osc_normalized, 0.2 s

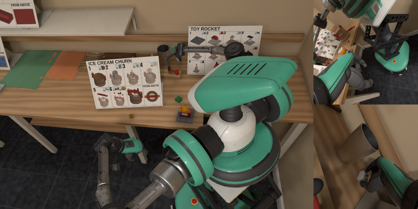R 745 -301 42, 5 -28 -96, 96 -24 12, 14, tips 15 27 124, 15 66 125, 7 44 63, -10 41 56, -22 41 51. L 275 316 121, 0 0 -100, 26 97 0, 29, tips 15 -16 124, 15 -77 125, 6 -43 74, -10 -40 66, -22 -39 59. Base. Camera -188 397 1076, 54 -27 -79, -58 -81 -12

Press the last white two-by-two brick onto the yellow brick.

[0.000, 0.001, 0.025, 0.000, 0.000, 0.000, 1.00, 0.000, 0.000, 0.000, 0.000, 0.000, 0.000, 0.000, 0.000, 0.000, -0.006, 0.011, -0.004, 0.000, 0.000, 0.000, 0.000, 0.000, 0.000, 0.000, 0.000, 0.000, 0.38, 0.000, 0.000, 0.000, 0.000, 0.000, 0.000, 0.000, 0.000, 0.000, 0.000, 0.000, 0.000, 0.000, 0.000, 0.000, 0.000, 0.000, 0.000]
